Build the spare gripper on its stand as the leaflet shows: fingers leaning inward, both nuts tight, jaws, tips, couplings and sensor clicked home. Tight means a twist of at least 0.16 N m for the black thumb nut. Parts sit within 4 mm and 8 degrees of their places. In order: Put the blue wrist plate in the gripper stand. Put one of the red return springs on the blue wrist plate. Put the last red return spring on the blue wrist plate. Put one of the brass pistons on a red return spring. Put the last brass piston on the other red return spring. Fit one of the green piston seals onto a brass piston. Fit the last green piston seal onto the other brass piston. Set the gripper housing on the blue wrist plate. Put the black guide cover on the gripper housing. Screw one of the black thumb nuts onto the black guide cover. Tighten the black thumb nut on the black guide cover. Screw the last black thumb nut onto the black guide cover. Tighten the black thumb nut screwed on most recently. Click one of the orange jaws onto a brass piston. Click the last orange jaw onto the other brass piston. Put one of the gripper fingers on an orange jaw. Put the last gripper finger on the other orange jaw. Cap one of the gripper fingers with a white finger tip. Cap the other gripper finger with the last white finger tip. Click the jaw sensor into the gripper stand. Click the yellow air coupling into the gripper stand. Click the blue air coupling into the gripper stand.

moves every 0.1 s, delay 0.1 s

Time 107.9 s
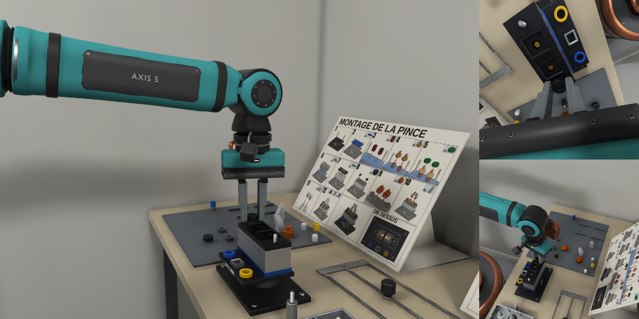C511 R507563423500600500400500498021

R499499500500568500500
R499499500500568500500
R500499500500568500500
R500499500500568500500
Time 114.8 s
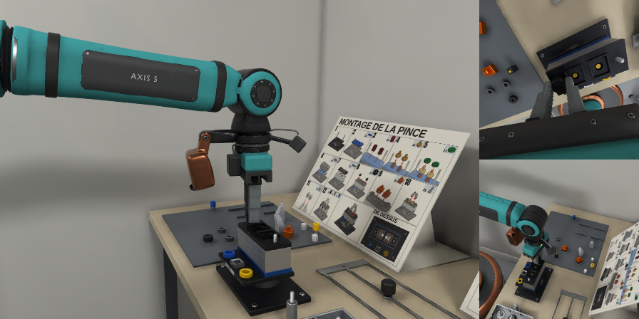C511 R507563423500600500515500401021

R499499500500566500500
R499499500500567500500
R499499500500568500500
R499499500500568500500
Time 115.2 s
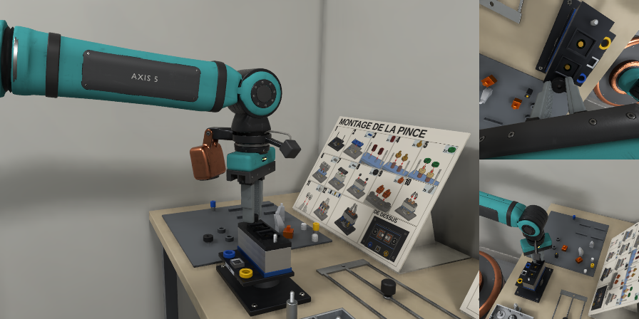C511 R507563423500600500444500417021

R499499500500568500500
R499499500500568500500
R499499500500568500500
R499499500500568500500
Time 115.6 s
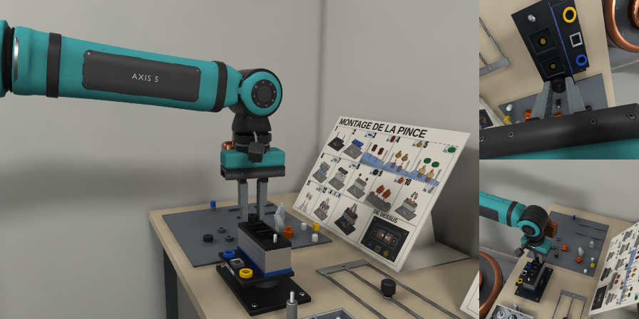C511 R507563423500600500401500484021

R499499500500568499500
R499499500500568500500
R499499499500568500500
R499499499500568499500
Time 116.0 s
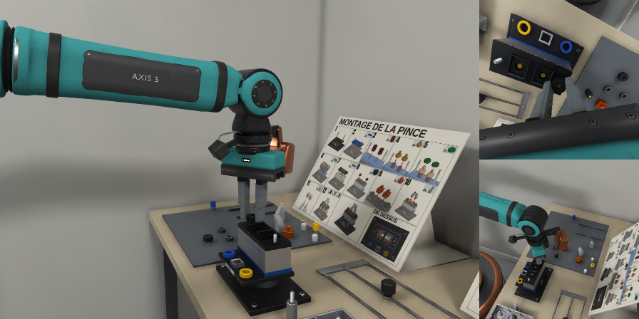C511 R507563423500600500421500561021

R499499499500568500500
R499499499500568500500
R499499500500568500500
R499499500500568500500
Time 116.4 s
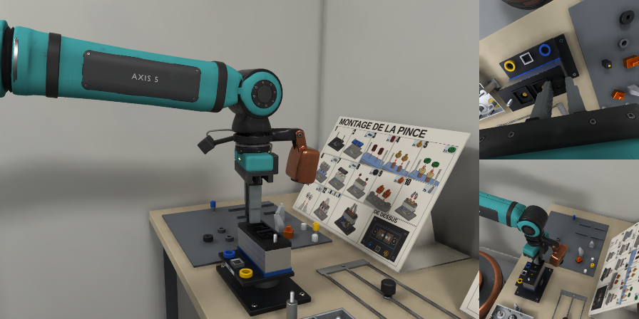C511 R507563423500600500490500599021

R499499500500568500500
R499499500500568500500
R499499500500568500500
R499499500500568500500
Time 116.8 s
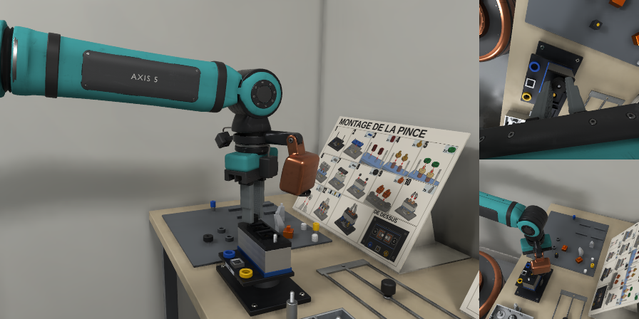C511 R507563423500600500557500582021

R499499500500568500500
R499499500500568500500
R499499500500568501500
R499499500500568501500
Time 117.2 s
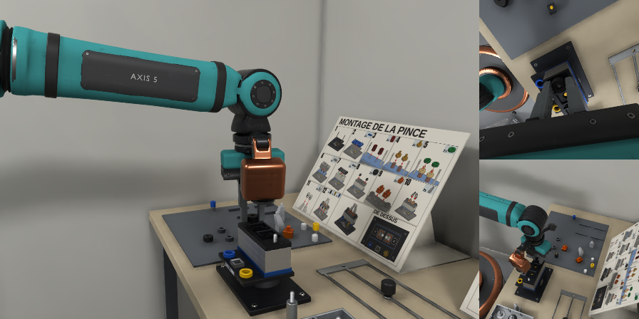C511 R507563423500600500600500504021

R499499500500568500500
R499499500500559500500
R499499500500539500500
hold
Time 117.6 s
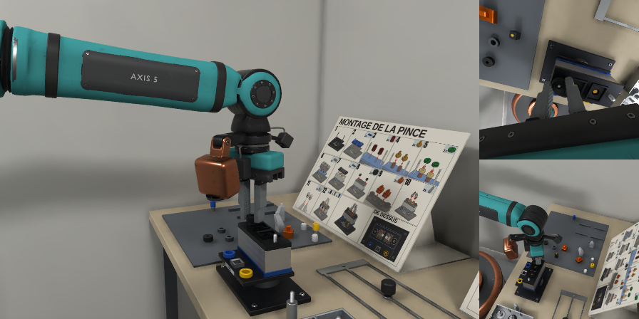C511 R507563423500600500573500432021

hold
hold
hold
R499498500501500500514
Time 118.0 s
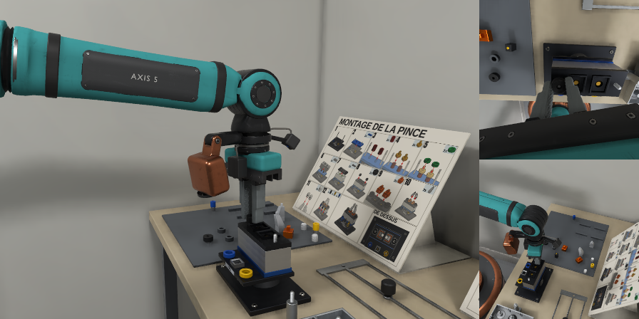C511 R507563423500600499561499421021

R499498500501500500509
hold
hold
R499499500500498500500
R499499500500482500500
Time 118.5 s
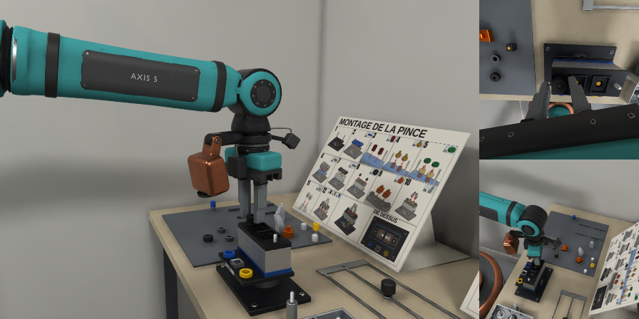C511 R507563423500600500561500421030

R499499499500460500500
R499499499500443500500
R499499499500435500500
R499499500500433500500
